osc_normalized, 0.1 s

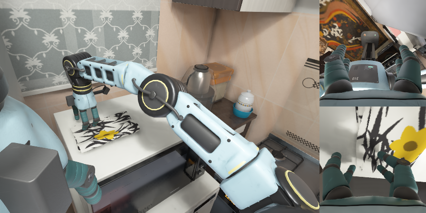R 569 -530 33, 4 -4 -100, -75 66 -5, 77, tips 19 -75 127, 19 18 131, -19 18 131, -19 -52 133. L 343 -64 282, 0 0 -100, 0 -100 0, 112, tips 19 66 131, 19 -66 131, -19 -66 131, -19 66 131. Camera 254 -27 458, 10 -85 -53, -98 -16 7

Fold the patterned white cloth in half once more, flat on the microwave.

[0.000, 0.000, 0.000, 0.000, 0.000, 0.000, -0.38, 0.000, 0.000, 0.000, 0.000, 0.000, 0.000, 0.000, 0.000, 0.000, 0.000, -0.012, 0.001, 0.000, 0.000, 0.000, 0.000, 0.000, 0.000, -1.00, 0.000, 0.000, 0.000, 0.000, 0.000, 0.000, 0.000, 0.000, 0.000, 0.000, 0.000, 0.000]
